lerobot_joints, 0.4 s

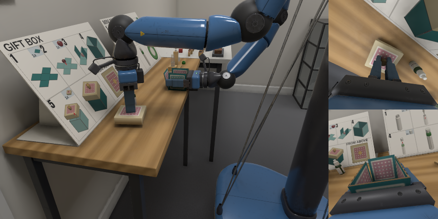R joints -45 -4 57 60 53 136, 473 -39 35, 100 2 -4, 2 -100 0, 80. L joints 7 16 77 0 -93 -161, 532 268 49, 0 0 -100, 43 -91 0, 16. Torso joints 765. Base. Camera 276 847 354, 22 -86 -45, -97 -24 -2
{"right_j1.pos": -45.3, "right_j2.pos": -4.2, "right_j3.pos": 57.5, "right_j4.pos": 60.3, "right_j5.pos": 53.1, "right_j6.pos": 135.9, "right_grip.pos": 85, "left_j1.pos": 6.6, "left_j2.pos": 16.0, "left_j3.pos": 77.3, "left_j4.pos": -0.2, "left_j5.pos": -93.2, "left_j6.pos": -161.4, "left_grip.pos": 17, "t1.pos": 765.1, "forward.pos": 0.0, "left.pos": 0.0, "turn_left.pos": 0.0}

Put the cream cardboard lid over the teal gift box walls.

{"right_j1.pos": -45.3, "right_j2.pos": -4.2, "right_j3.pos": 57.4, "right_j4.pos": 60.3, "right_j5.pos": 53.2, "right_j6.pos": 135.9, "right_grip.pos": 84, "left_j1.pos": 6.4, "left_j2.pos": 15.2, "left_j3.pos": 81.4, "left_j4.pos": -0.2, "left_j5.pos": -96.5, "left_j6.pos": -161.3, "left_grip.pos": 0, "t1.pos": 765.1, "forward.pos": 0.1, "left.pos": 0.0, "turn_left.pos": 0.0}
